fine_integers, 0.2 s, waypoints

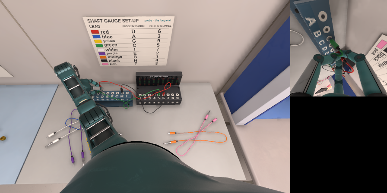R 627 156 1005, 41 -52 -75, 45 -60 66, 2, tips 0 -2 148, 11 7 153, -11 7 153. Base. Camera 100 -14 1635, 55 -11 -83, -20 -98 0
62748,15630,100475,23110,7816,3080,225,0,-188,14751,1138,657,15301,-1149,663,15265,0,0,0

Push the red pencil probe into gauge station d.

62852,15617,100166,23103,7813,3083,0,0,-287,14851,-362,-143,14500,251,-137,14565,11,0,0
